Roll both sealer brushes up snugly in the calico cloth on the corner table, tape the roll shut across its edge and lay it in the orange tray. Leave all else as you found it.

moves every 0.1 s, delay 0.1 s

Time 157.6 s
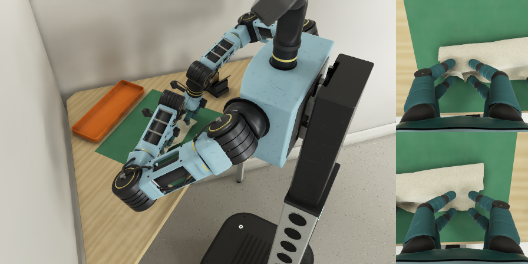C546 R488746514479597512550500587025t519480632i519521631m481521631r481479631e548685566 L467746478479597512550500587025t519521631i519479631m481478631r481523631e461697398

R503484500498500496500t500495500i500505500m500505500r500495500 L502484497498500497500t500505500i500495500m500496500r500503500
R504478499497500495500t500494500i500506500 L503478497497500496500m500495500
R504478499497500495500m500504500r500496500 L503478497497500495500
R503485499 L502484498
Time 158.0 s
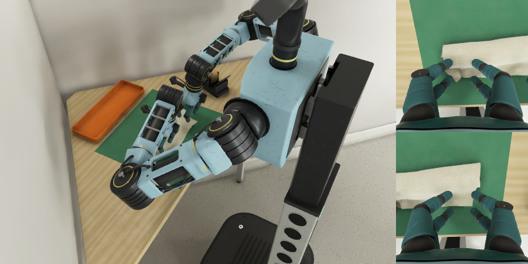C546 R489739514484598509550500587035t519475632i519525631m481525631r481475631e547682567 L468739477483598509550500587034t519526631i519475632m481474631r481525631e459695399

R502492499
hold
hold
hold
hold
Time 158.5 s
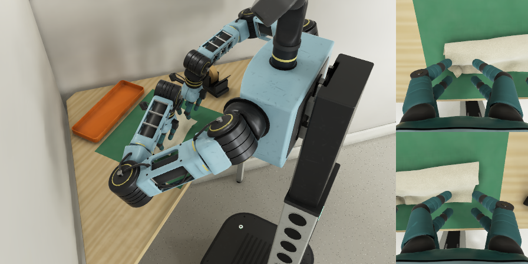C546 R489737514485598508550500587035t519474632i519526631m481526631r481474631e547682567 L468738477485598509550500587035t519526631i519474632m481474631r481526631e459694399

R508481511499486496500 L501500504501488499500t500502500i500497500m500498500r500503500
R515462523498473492500 L500500507501476497500t500505500i500495500m500496500r500505500
R522451532497463489500 L500501510501468496500t500504500
R527453535498460489500 L500501511501466496500t500505500i500495500m500495500r500505500
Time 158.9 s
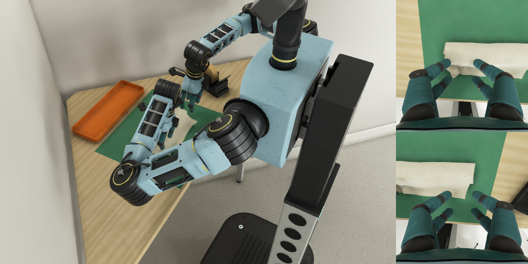C546 R493728520491599504526499596035t519474632i519526631m481526631r481474631e553675571 L467738479486599506529498596042t519529631i519471632m481471631r481529631e460696402

R532462536500459491500 L501501511501466497500e500501517
R537471536502459494500t500502499i500498499m500498499r500502499 L500500511502466497500t500504500i500495500m500495500r500504500e497496516
R544483538503459497500i500498500m500499500r500501500 L500500510502466497500r500503500e497496515
R549493539504458499500 L499501510502466497500t500504500i500495500m500495500r500505500e497495514
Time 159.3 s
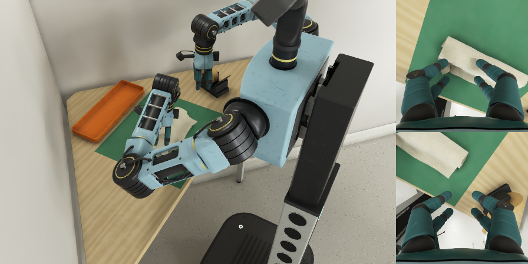C546 R503717531497600502483498598034t519475631i519525631m481525631r481475631e563669575 L467738483488599503493497600050t519533631i519467632m481467631r481533631e460696407

R553499540505458501500t500504499i500494499m500494499r500506499 L500501510501466497500e499497514
R552502538506460501500t500499500i500499500m500499500r500501500 L499501510501466496500t500505500i500496500m500496500r500505500
R537502526504473501500t500503500i500495499m500495499r500505499 L499501510502466496500t500503500m500497500e501499512
R519501512503486500500t500499501i500501501m500501501r500499501 L499501510502466496500t500504500i500496500m500496500r500504500e500497511
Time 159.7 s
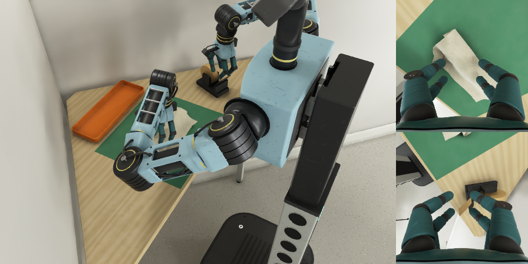C546 R522717546493600506436491576029t519477631i519522631m481522631r481478631e595663575 L467739487493600499448497585059t519538631i519463631m481463631r481538631e459695413

Ri500502500 L498501509502466497500t500503500r500503500
L498501509502466496500t500504500i500495500m500495500r500504500
R500499499500500499500m500501500r500499500 L499501509502466497500t500503500
L500501509501468497500r500503500
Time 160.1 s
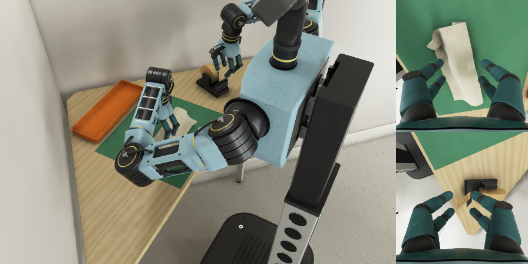C546 R523717547494600507433491573030t519477631i519523631m481523631r481477631e597663574 L466739490497600499420498560066t519541631i519459632m481459631r481541631e460695415

L500500506501477498500
hold
hold
hold
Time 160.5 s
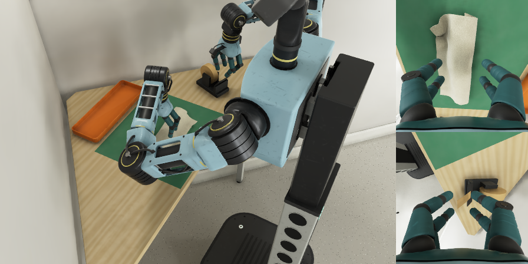C546 R523717547494600506433491574031t519477631i519523631m481523631r481477631e597663574 L466740493500600500408500538069t519543631i519457632m481457631r481543631e461697418

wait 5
L501499498
hold
hold
hold
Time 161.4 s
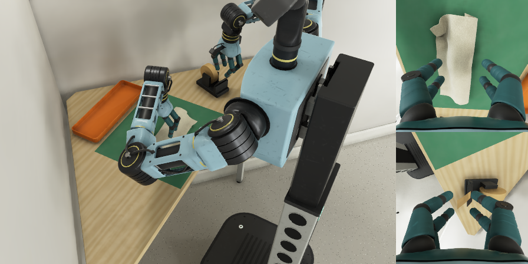C546 R523717547494600506433491574031t519477631i519523631m481523631r481477631e597663574 L466739493500600500408500538069t519543631i519457632m481457631r481543631e461697417

R500510498500501500500 L501510498t500501500i500499500m500499500r500501500
R500520498500502500500 L502520497
R500525498 L502524497t500501500
R501521498 L501522498
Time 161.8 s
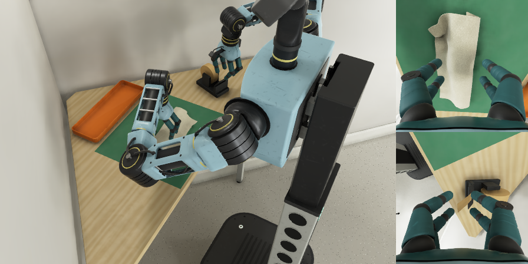C546 R523721547494600506434491575031t519477631i519523631m481523631r481477631e596664574 L467744492500600500408500539070t519543631i519457632m481457631r481543631e462698417

R501513498 L501520499
L501518499
L501512499
hold
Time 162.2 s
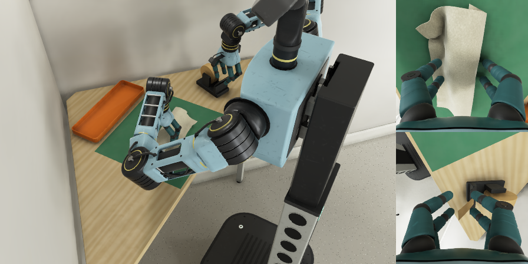C546 R523726547494600506434491575031t519477631i519523631m481523631r481477631e596665574 L467751492500600500408500538071t519544631i519457632m481457631r481544631e463700416

hold
Rt500505500i500496500m500495500r500505500
hold
Rt500506500i500496500m500495500r500505500
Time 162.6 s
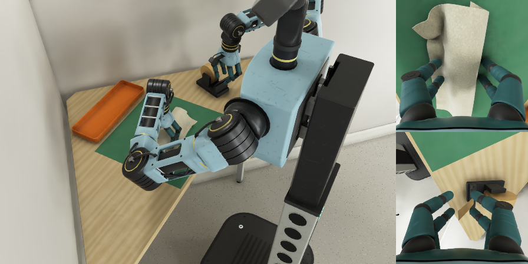C546 R523726547494600506434491575027t519479631i519522631m481521631r481479631e596665574 L467752492500600500408500539071t519544631i519457632m481457631r481544631e464701416

Rt500506500i500496500m500495500r500505500
Rt500506500i500496500m500495500r500505500
Rt500506500i500496500m500495500r500505500
Rt500506500i500496500m500495500r500505500
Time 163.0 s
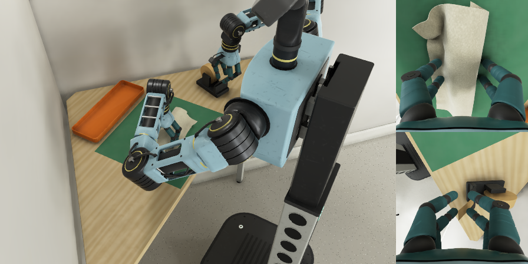C546 R523726547494600506434491575014t519487631i519517631m481515631r481485631e596665574 L467752492500600500408500539071t519544631i519457632m481457631r481544631e464701416

Rt500506500i500496500m500495500r500505500
Rt500506500i500496500m500495500r500505500
Rt500505500i500496500m500495500r500505500
Ri500496500m500495500r500505500 Lt500497500i500503500m500503500r500497500
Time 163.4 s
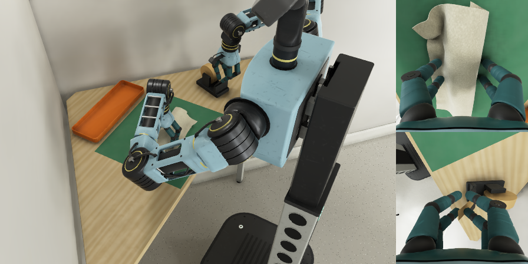C546 R523726547494600506434491575002t519494631i519512631m481509631r481491631e596665574 L467752492500600500408500539071t519544631i519457632m481457631r481544631e464701416

Rt500506500i500496500m500495500r500505500 Li500505500m500505500r500495500
Ri500496500m500495500r500505500 Li500503500m500503500r500497500
Ri500501500m500494499r500506499 Lt500497500i500504500m500505500r500495500
Rm500493499r500508499 L500500499t500496500m500503500
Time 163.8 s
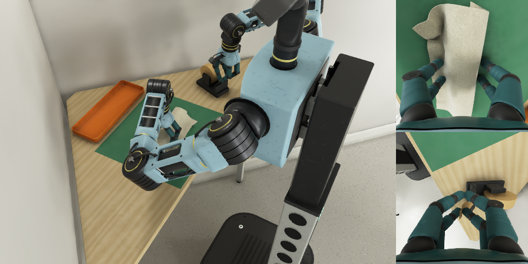C546 R523726547494600506434491575000t519498632i519511632m481508632r481492633e596665574 L467752492500600500408500539064t519540631i519460632m481460631r481540631e464701416

Rt500505498i500494498m500493497r500507497 Lt500497500i500505500m500505500r500495500
Rt500507496i500488496m500488494r500512494 L499499499t500498500i500502500m500501500r500499500
Rt500510494i500483493m500483490r500517490 Lt500496499i500506499m500506499r500494499
Rt500510494i500483492m500482490r500518490 L500499499t500492499i500511498m500511498r500489498
Lt500489498i500516497m500517497r500483497
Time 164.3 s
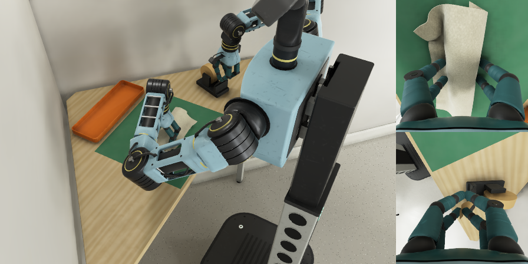C546 R523726547494600507434491575000t519500631i519511631m481507632r481493632e596665574 L467752492500600500408500538051t519534631i519467631m481467631r481533631e463701416

Rm500482491 L500500499t500489498i500516497m500516497r500484497
Ri500484493 Lt500490499i500514498m500514498r500486498
R500499499 Lt500491499
R499494500 Lt500490499i500514497m500513497r500486497
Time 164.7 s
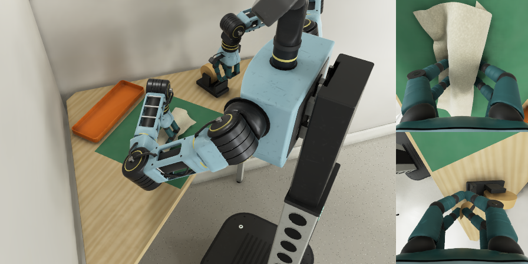C546 R523726547494600506434491575000t519500631i519510631m481508632r481493632e596665574 L467752492500600500408500539040t519529630i519472630m481474630r481527630e463701416

R499488501 L500500499m500514497r500486497
R498484502 L499500499t500490498i500515496
R498481501
R498474501 L500500498r500486496
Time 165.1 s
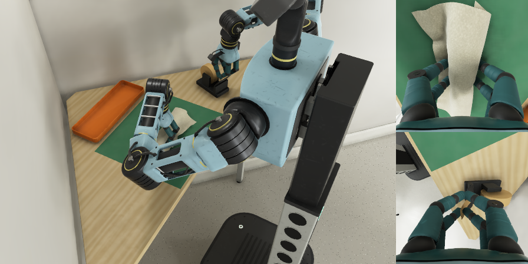C546 R522723548494600506434491575000t519500631i519510631m481509633r481494632e596664574 L466752493500600500408500539040t519528630i519472631m481474631r481526630e463701416

R496467503
R495464505
R494466507
R495476505
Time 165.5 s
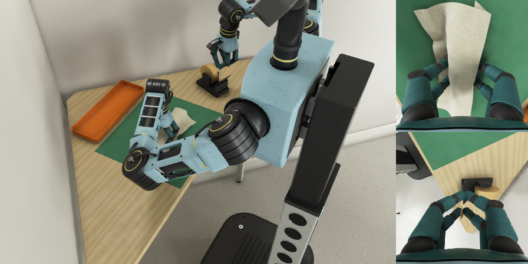C546 R521710550494600506434491575000t519500631i519510631m481508632r481494632e595662575 L466752492500600500408500539040t519528630i519472631m481474631r481526630e463701416

hold
hold
hold
hold
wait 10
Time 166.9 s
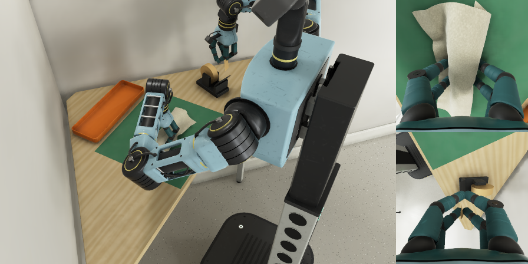C546 R520707551494600506434491575000t519500631i519510631m481508632r481494632e594662575 L466752493500600500408500539040t519528630i519472631m481474631r481526630e463701416

hold
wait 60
R500499498500502500500 L500499499
R497500494499515500500 L500495499
R494502490498529500500 L499490500
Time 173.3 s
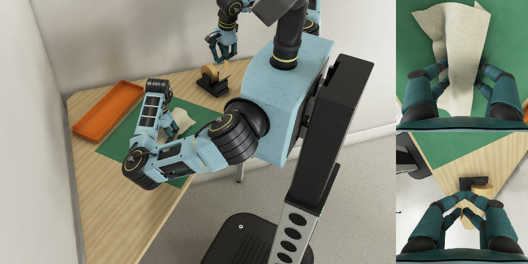C546 R520707550494600506436491576000t519500631i519510631m481508632r481494632e594662575 L466752493500600500408500539040t519528630i519472631m481474631r481526630e463701416

R492503486497539500500 L498487501i500516496
R491503485497543500500e479501504 L496485501500501500500t500490498
R491503485497543500500 L494485502500503500500
R491503485497543500500 L493485503500505500500
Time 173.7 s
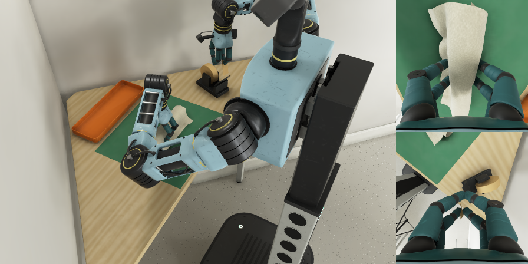C546 R517708546497600505476494597000t519500631i519510631m481508632r481494632e588663576 L465747493500600500408500539040t519529631i519472631m481474631r481526630e463699417

R492503485497543500500 L492486504500506500500r500486497
R492503485497544499500 L491486505500506500500t500491498i500513497m500513496r500488497
R492503486497544499500 L491487505501506500500
R491503486497544500500 L491487504501506500500
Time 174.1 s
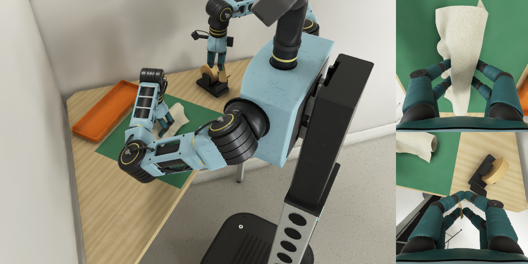C546 R513710541500600502535498594000t519500631i519510631m481508632r481493632e580664577 L462742495500600500411500546032t519525630i519477630m481478630r481522630e461696419

R491503485498543501500 L494491502r500488497
R492503485498543503500 Lt500491498
R492503485499543504500
R492503485499544504500e490500500
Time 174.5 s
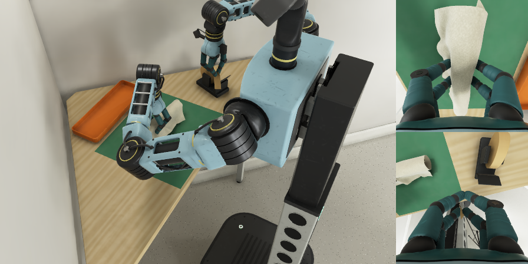C546 R510711537498600500573501568000t519500631i519510631m481508632r481493632e576665577 L460740496500600500413500549031t519524630i519477630m481478630r481522630e460695420

R492503485499543504500 Li500514496
R492503486499543504500 Lr500487496
R492504485499543505500
R492505484499544505500
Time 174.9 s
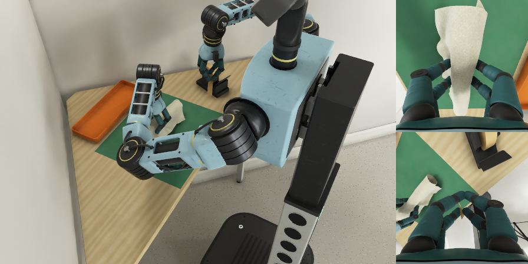C546 R507712532493600501597506521000t519500631i519510631m481508632r481493632e572666577 L460740496500600500413500549031t519524630i519477630m481477630r481521630e460695420

R493506483499544505500
R493507483499542505500
R492510479500536507500
R492514473502528510500
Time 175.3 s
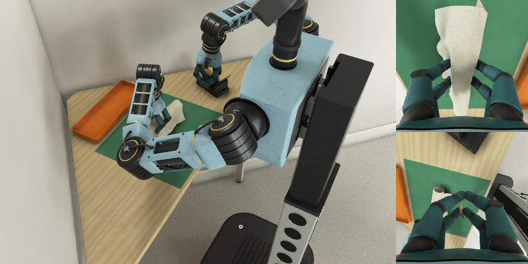C546 R504715527488599505594513470000t519500631i519510631m481508632r481493632e567668576 L460740496500600500413500549031t519524630i519477630m481477630r481521630e460695420

R492521465505517513500e467513490
R492526460507508516500
R493530457509502517500
R494532457509500517500
